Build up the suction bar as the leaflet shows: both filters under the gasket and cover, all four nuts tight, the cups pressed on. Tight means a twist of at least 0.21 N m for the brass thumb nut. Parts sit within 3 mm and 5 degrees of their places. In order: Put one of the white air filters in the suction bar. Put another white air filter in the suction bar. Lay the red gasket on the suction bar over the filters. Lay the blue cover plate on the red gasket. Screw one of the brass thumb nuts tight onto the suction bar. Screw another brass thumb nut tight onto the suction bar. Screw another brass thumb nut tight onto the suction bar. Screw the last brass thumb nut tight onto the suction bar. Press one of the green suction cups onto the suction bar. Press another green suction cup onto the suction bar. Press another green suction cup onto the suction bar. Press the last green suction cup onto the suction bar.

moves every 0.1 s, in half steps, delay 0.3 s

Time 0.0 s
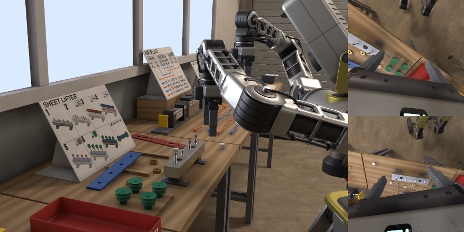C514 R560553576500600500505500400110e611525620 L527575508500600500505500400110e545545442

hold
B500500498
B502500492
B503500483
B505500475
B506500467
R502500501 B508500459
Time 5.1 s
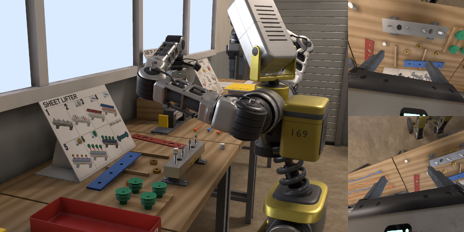C514 R561553633500600500457500410110e630525646 L499575588500600500457500410110e485545524

B508500533
R502500501 B506500524
L502500501 B504500514
R502500501
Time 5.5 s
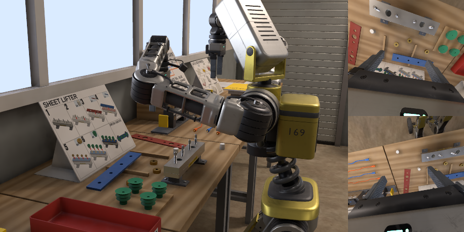C514 R542553630500600500471500404110e606525654 L487575576500600500471500404110e483545510

hold
hold
hold
R500500500
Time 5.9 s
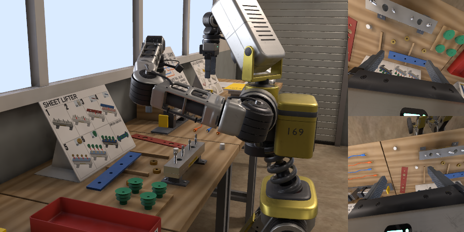C514 R537553629500600500474500403110e599525656 L484575573500600500474500403110e482545506

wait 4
R501500503
R501502507497502501500
R502504510496504503500e512512504
R503506513494506504500e516514504
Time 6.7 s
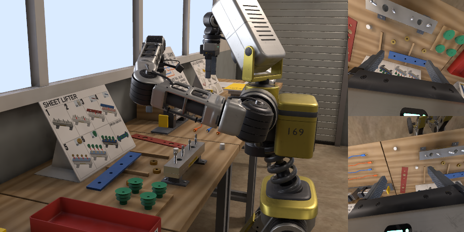C514 R537553629500600500474500403110e599525656 L485575574500600500474500403110e482545506

R504508515493508505500e517518506
R503510517491508504500e516524508
R502512519491506504500e516528508
R502514519488506505500e518532509
